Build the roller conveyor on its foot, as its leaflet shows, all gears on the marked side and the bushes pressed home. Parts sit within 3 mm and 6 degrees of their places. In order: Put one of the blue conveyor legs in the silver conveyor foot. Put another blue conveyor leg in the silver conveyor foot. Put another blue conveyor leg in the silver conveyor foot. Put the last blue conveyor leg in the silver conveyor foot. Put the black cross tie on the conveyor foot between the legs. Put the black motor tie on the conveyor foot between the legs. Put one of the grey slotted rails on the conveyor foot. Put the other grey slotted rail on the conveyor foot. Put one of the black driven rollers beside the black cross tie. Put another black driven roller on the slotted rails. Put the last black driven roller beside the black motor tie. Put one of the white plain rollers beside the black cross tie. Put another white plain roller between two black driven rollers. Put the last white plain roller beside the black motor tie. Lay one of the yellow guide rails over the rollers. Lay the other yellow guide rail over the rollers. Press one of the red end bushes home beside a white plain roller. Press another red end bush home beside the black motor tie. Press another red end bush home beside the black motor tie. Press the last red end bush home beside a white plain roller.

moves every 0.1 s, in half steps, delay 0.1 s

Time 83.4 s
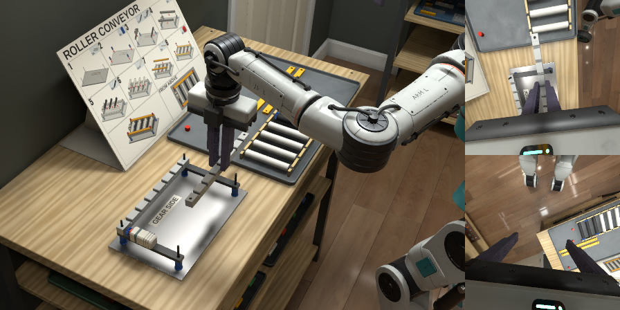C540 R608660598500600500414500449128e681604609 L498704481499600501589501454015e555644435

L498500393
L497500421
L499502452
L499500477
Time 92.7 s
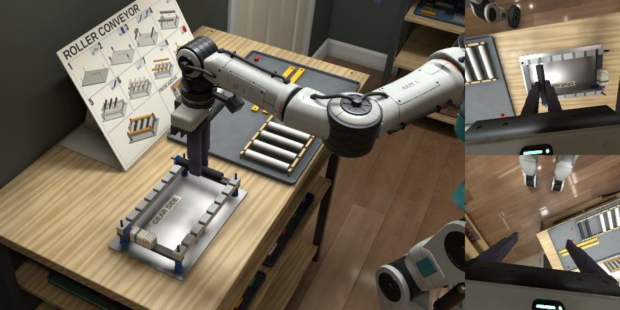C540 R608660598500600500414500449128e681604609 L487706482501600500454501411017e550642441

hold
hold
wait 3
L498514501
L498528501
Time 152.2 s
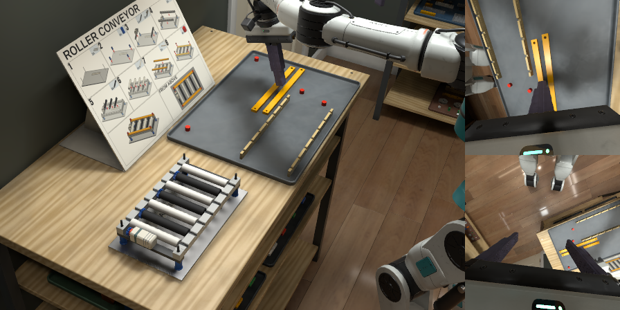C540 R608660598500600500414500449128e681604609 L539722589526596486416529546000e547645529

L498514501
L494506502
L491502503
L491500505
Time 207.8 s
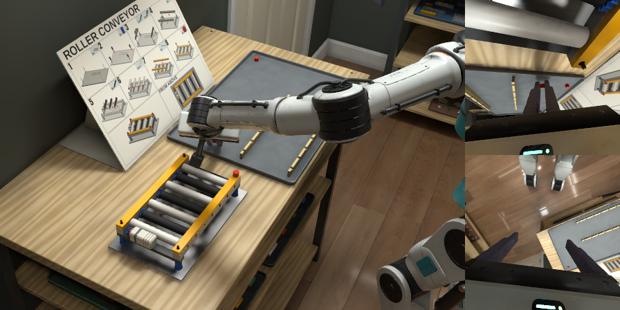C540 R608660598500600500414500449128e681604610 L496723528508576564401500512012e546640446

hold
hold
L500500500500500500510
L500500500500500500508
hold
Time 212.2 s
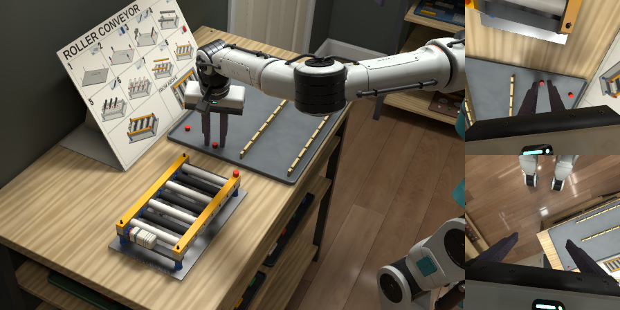C540 R608660598500600500414500449128e681603610 L496725529502598517401500513025e539638461

L500500500500500500475
hold
hold
hold
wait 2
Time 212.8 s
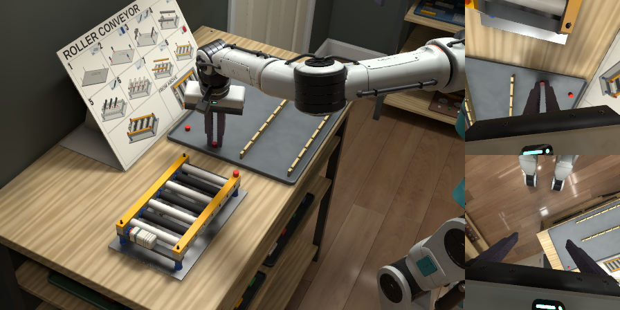C540 R608660598500600500414500449128e681604610 L496725529502598517401500513012e539638461

L500498500
L500490500
L500478500
L499456498
L499438490
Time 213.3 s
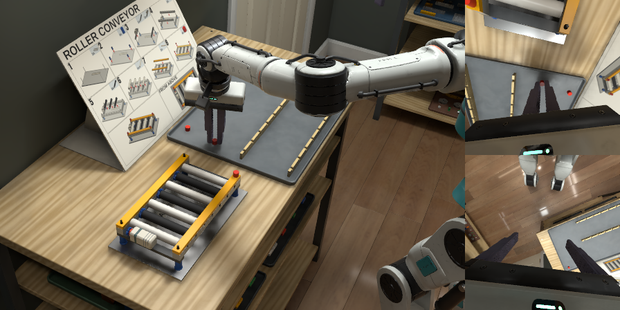C540 R608660598500600500414500449128e681603610 L496722529502598517401500513012e539637461

L495430460
L488432426
L483450400
L481474386
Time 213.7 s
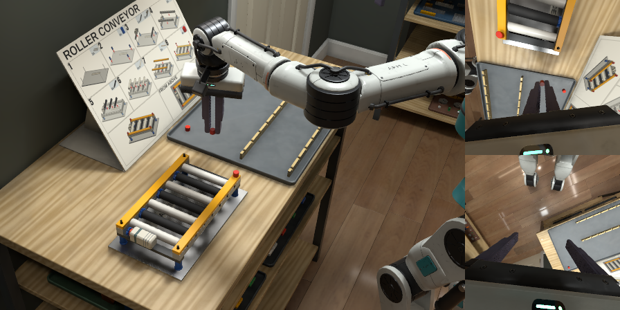C540 R608660598500600500414500449128e681604610 L493706515502598518401500513012e545637449

L479488381e535516448
L479494381e531520456
L481498380
L481500380
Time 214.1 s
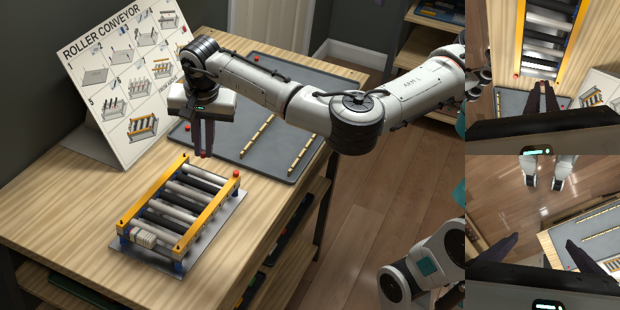C540 R608660598500600500414500449128e681604610 L489704492502598518401500513012e550640441

L481500380
L478500379
L478502379
L479502382
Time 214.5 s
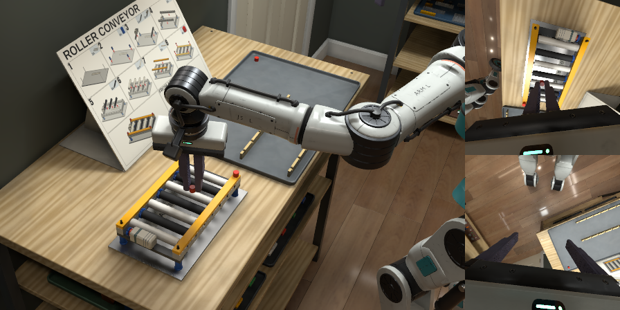C540 R608660598500600500414500449128e681604610 L485704465503598518401500513012e556642434

L481502388e497500503
L483500400e489500512
L487500429
L490500459
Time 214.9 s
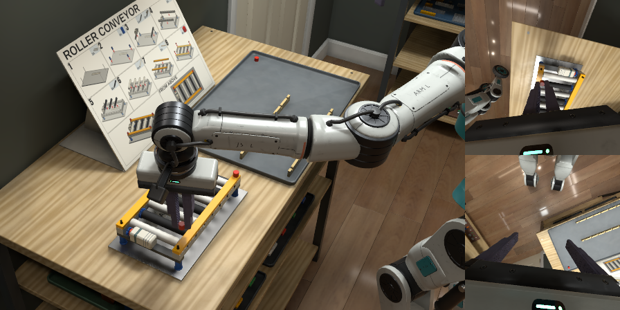C540 R608660598500600500414500449128e681604610 L482704441503598519401500513012e555642435

L494500481
hold
hold
hold
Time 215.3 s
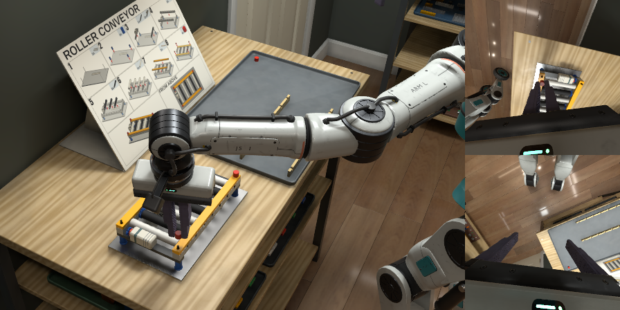C540 R608660598500600500414500449128e681604610 L481704438503598517401500513012e553641437

hold
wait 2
L499508496
L498514494
L499516496
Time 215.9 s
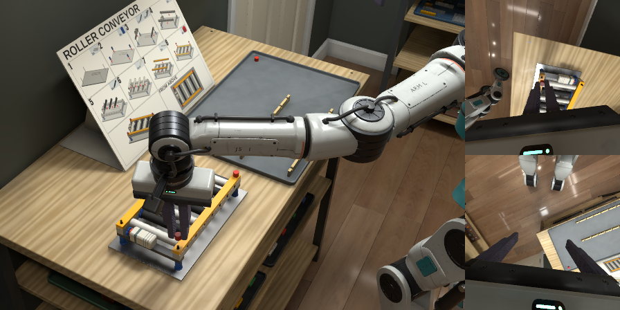C540 R608660598500600500414500449128e681604610 L481705437503598517401500513012e553641437

L499518496
L499518498
L500518500
L500520500
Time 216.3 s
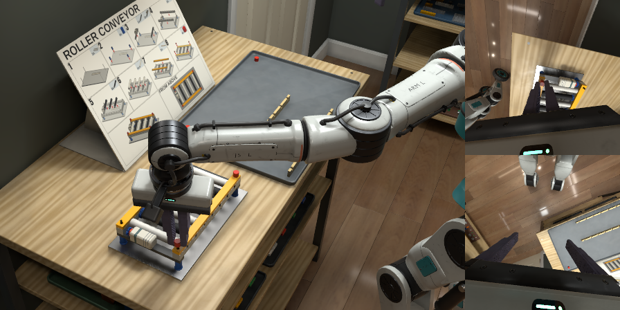C540 R608660598500600500414500449128e681604610 L480709437503598517401500513012e553641438

L499520498
L499522498500500500500
L499528498
L499528498
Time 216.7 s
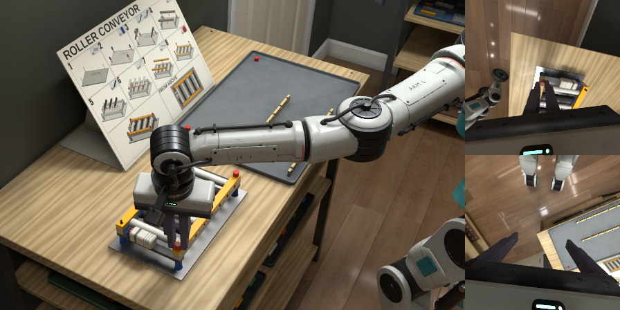C540 R608660598500600500414500449128e681604610 L481711437502598517401499513013e553642438

hold
hold
L499520498
L499512498
L499502498
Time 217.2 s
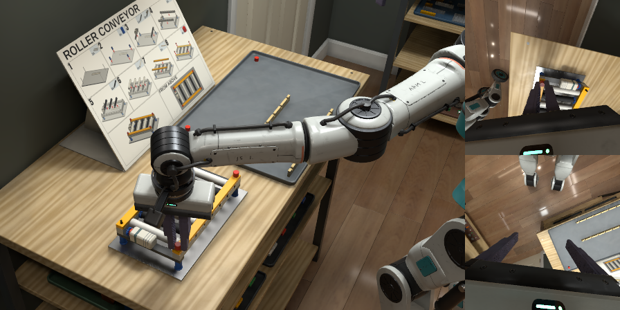C540 R608660598500600500414500449128e681604610 L481712437502599517401500513012e553642438

L499500498
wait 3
L499498498
L499496498
L499494498
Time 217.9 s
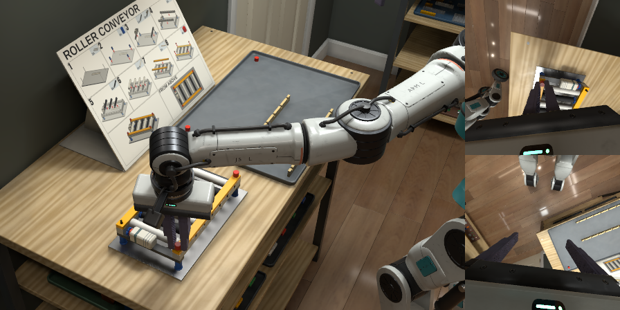C540 R608660598500600500414500449128e681604610 L481712437502598518401500513012e553642437

hold
hold
L500498500
hold
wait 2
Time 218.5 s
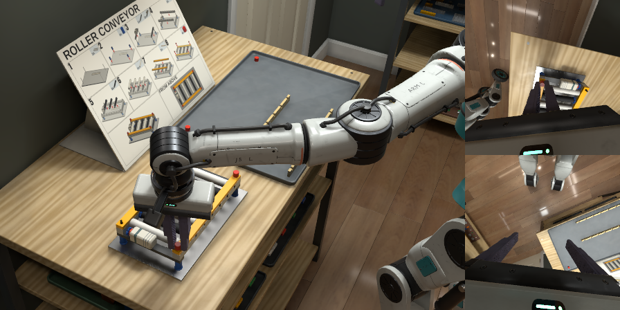C540 R608660598500600500414500449128e681604610 L481712437502598517401500513012e553642437

L500500500
hold
hold
hold
L500500500500500500511
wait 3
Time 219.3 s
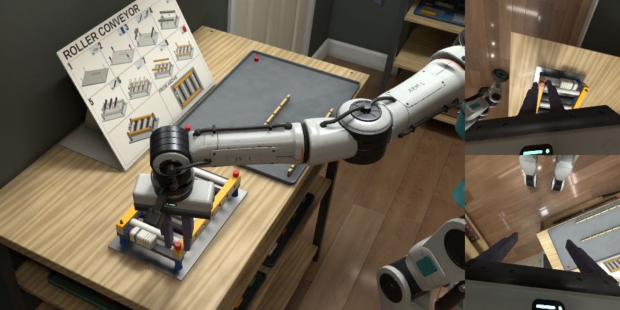C540 R608660598500600500414500449128e681604610 L481712437502598517401500513023e553642437

L500496500
L500478500
L501464510
L512466547500498500500
